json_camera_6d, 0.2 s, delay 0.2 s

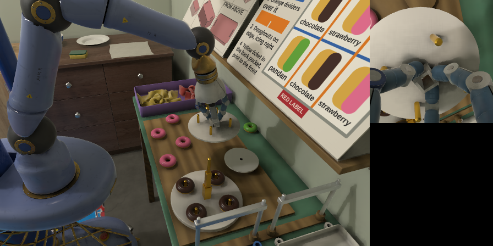R 95 -15 777, 24 71 66, 84 20 -51, 15, tips 0 -19 146, 8 4 144, -16 10 146. Base. Camera 619, 0 -81 -59
{"arm": {"position": [0.095, -0.015, 0.777], "rotation": [0.494, -0.676, 0.546, 0.836, 0.197, -0.512], "gripper": 0.015, "thumb": [0.000, -0.019, 0.146], "index": [0.008, 0.004, 0.144], "middle": [-0.016, 0.010, 0.146]}, "base": [0.000, 0.000, 0.000]}

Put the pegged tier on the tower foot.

{"arm": {"position": [0.080, -0.001, 0.674], "rotation": [0.590, -0.600, 0.541, 0.782, 0.257, -0.568], "gripper": 0.001, "thumb": [0.000, -0.003, 0.138], "index": [-0.007, -0.004, 0.135], "middle": [0.003, -0.005, 0.133]}, "base": [0.000, 0.000, 0.000]}
